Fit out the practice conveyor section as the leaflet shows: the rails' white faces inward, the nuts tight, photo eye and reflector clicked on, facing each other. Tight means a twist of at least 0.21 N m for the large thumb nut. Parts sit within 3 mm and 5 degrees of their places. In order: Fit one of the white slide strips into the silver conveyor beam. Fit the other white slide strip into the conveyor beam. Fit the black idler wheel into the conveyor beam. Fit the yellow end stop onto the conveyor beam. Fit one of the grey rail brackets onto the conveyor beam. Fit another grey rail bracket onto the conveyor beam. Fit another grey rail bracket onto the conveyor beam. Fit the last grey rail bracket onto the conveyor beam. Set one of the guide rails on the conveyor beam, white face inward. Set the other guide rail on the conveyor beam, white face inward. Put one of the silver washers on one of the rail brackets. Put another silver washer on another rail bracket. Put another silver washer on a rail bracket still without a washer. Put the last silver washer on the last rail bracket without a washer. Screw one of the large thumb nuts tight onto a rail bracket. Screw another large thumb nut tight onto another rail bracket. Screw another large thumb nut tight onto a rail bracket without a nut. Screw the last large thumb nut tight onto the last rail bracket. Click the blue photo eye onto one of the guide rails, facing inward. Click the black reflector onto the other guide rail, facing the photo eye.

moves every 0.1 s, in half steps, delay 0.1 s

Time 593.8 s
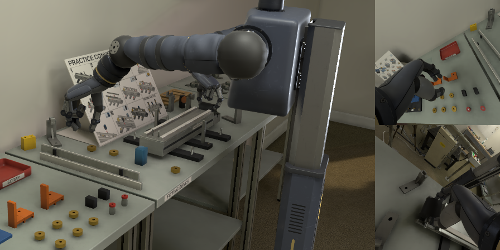C519 R534648739500600501588501453045t515515625i523575625m506575625r490543556l478542551e581581773 L449611562500600500597500477024t515473624i524434625m506434626r490460566l478461560e533550504

R500508500
R500508500
R500508500
R500506500
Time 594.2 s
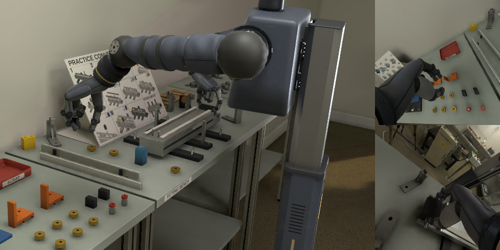C519 R534650739500600501588501453045t515515625i523575625m506575625r490543556l478542551e580582772 L449611562500600500597500477024t515473624i524434625m506434626r490460566l478461560e533550504

hold
R502500500
hold
hold
R500498500t500513498i499493499m500493498 L488506518500502500500
